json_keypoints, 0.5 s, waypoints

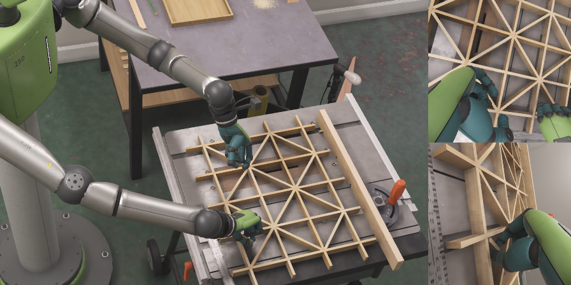R 780 -14 24, 50 3 -86, 7 99 7, 0, tips 15 39 124, 16 56 126, 6 45 62, -10 43 56, -22 42 51. L 677 110 128, 36 -74 -57, -30 -67 68, 19, tips 17 -23 107, 17 -71 107, 6 -43 74, -10 -40 66, -22 -39 59. Camera 999 -1004 1636, -22 60 -77, 90 44 8
{"right": {"points": [720.0, -17.6, 128.0, 779.5, -24.1, 23.5, 781.0, -4.2, 25.0], "thumb": [15.4, 39.1, 124.5], "index": [16.4, 56.0, 125.6], "middle": [6.4, 45.2, 62.4], "ring": [-10.1, 43.4, 55.7], "little": [-22.0, 42.1, 50.8]}, "left": {"points": [634.0, 198.7, 196.6, 671.0, 96.9, 141.3, 682.8, 123.3, 114.6], "thumb": [16.9, -22.6, 106.7], "index": [16.8, -70.6, 107.4], "middle": [6.4, -43.4, 74.2], "ring": [-9.8, -40.3, 65.8], "little": [-21.6, -38.6, 59.4]}}

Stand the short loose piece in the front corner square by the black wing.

{"right": {"points": [716.5, -19.3, 128.2, 776.1, -24.0, 23.6, 777.1, -3.9, 25.2], "thumb": [17.2, 51.1, 121.0], "index": [18.2, 44.1, 121.3], "middle": [6.4, 45.1, 62.3], "ring": [-10.2, 43.6, 55.5], "little": [-21.6, 42.2, 51.0]}, "left": {"points": [634.1, 198.9, 196.6, 671.0, 96.9, 141.5, 682.9, 123.6, 114.4], "thumb": [16.2, -22.2, 106.8], "index": [16.7, -70.7, 108.2], "middle": [6.4, -43.2, 73.9], "ring": [-9.8, -40.1, 65.2], "little": [-21.4, -38.6, 59.5]}}
